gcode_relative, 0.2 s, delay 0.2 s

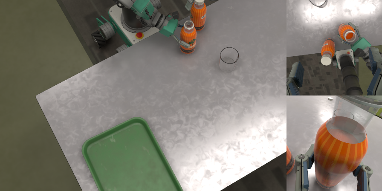R 479 -1 833, 74 52 -43, 57 -82 0, 64. L 472 53 1061, 0 0 -100, 0 -100 0, 116. Camera 1226 -614 2465, -36 17 -92, 55 83 -6

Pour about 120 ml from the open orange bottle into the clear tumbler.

T1 G91 G1 X5.3 Y-0.9 Z7.2 A0.0 B0.0 C0.0 S55.1
T2 G91 G1 X0.1 Y-0.1 Z0.0
